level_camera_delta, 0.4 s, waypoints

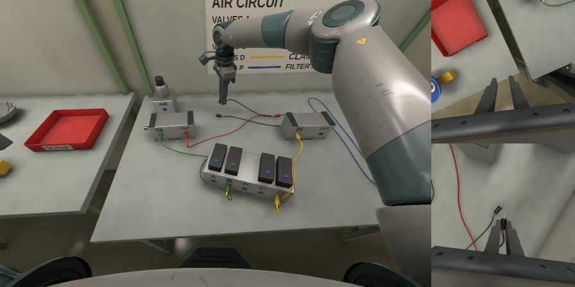R 34 444 615, 0 100 0, -28 0 96, 13. L -470 262 221, 0 100 0, 97 0 -25, 29. Base. Camera 1319, 0 77 63, 100 0 0

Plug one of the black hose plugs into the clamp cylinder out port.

R550490450499427500487 L500500500500500500500 B500500500
